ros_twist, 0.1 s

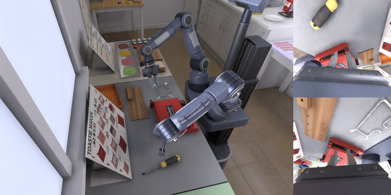R 437 -24 952, -15 49 -86, -85 -51 -14, 28. L 470 337 935, -15 -49 -86, 85 -51 15, 28. Base. Camera 662 840 1691, -14 -71 -69, -98 20 -1

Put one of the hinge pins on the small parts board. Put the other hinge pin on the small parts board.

right_twist: {linear: {x: 0.038, y: 0.034, z: -0.045}, angular: {x: 0.21, y: 0.24, z: -0.53}}
right_gripper: {position: 0.028}
left_twist: {linear: {x: 0.003, y: -0.005, z: -0.028}, angular: {x: -0.20, y: 0.22, z: 0.49}}
left_gripper: {position: 0.028}
cmd_vel: {linear: {x: 0.000, y: 0.000}, angular: {z: 0.00}}
